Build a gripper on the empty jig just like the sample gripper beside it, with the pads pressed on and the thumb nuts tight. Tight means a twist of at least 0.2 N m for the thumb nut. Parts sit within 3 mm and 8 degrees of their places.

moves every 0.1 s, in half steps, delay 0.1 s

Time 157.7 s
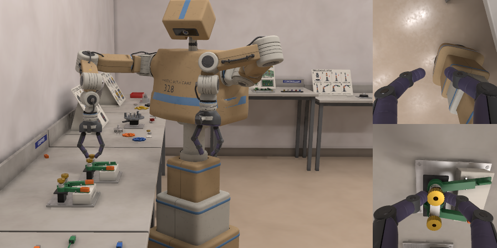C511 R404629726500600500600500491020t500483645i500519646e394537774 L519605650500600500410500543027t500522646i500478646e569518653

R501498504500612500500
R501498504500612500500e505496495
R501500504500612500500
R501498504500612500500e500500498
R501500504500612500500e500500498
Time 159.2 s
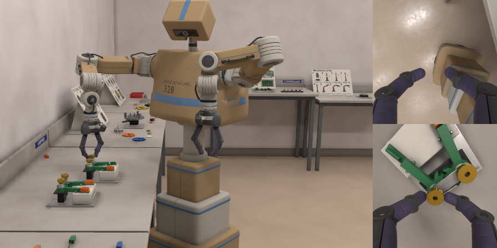C511 R404629727500600501434501425025t500479646i500521646e393539774 L519605650500600500410500543027t500522646i500478646e570518653

R500496502500454500500t500498500i500501500e504484493
R500496502500424500500t500498500i500501500
R500496502500402500500
R501498502500392500500
R501498502498390500500
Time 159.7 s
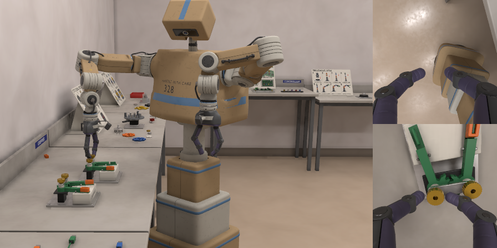C511 R404629727500600501488501401030t500476646i500523646e394536774 L519605650500600500410500543027t500522646i500478646e570518653

R501498504500390500500e508482492
R501498504500386500500
R501496502500390500500
R500496502500386500500e511478490
R500498502500388500500
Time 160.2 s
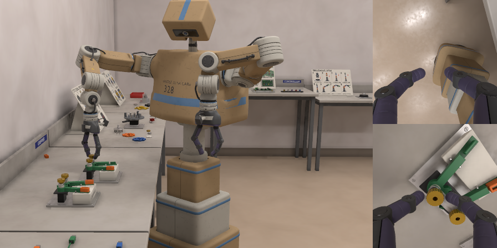C511 R404629727500600501583501444031t500476646i500524646e396530772 L519605650500600500410500543027t500522646i500478646e570518653

R500498502500388500500e505492495
R501498502500390500500
R501498504500388500500e500504498
R501496504500390500500
R501498504500388498500e500504498
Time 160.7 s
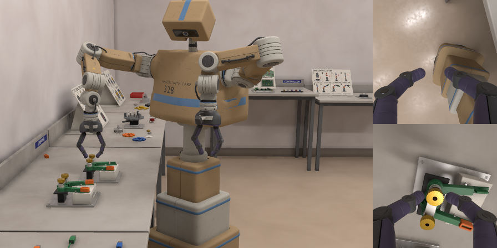C511 R404629727500600500596500529031t500476646i500524646e397529772 L519605650500600500410500543027t500522646i500478646e570519653

R500498502500388500500e501508496
R500498502500390500500
R500496502500388500500e500500498
R501496502500388500500
R501498504498388500500e500506498
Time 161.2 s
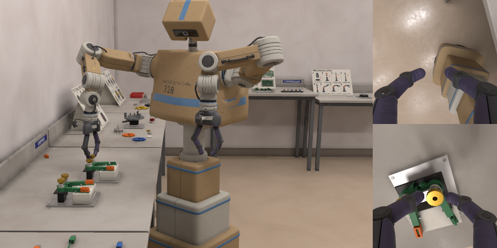C511 R404629727500600501528499596031t500476646i500524646e397529772 L519605650500600500410500543027t500522646i500478646e570519653

R501498504498386500500
R501498504500390500500e498510500
R500498502500390500500
R500498502500390500500e500504498
R500496502500388500500
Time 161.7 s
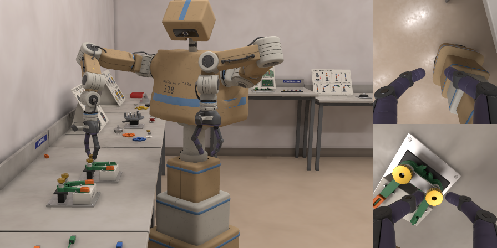C511 R404629727500600500426500568031t500476646i500524646e397529772 L519605650500600500410500543027t500522646i500478646e570519653

R501498502500388500500e500504498
R501498502500390500500
R501498502500410500500
R499498504500434500500t500504500i500496500
R499498504500464500500
